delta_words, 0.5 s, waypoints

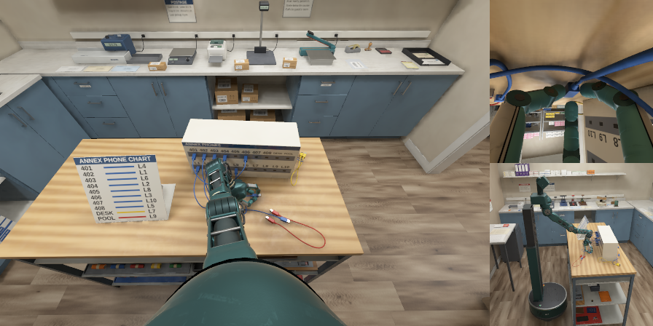R 45 765 455, 69 68 25, 5 -39 92, 20, tips 0 -18 152, 19 11 152, -14 8 152. Base. Head 0 50. Camera 787, 0 77 64, 100 0 0

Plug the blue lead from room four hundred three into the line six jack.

R tipaway 0 open 1t500500500i501500501m500500500 B500500500 E502500
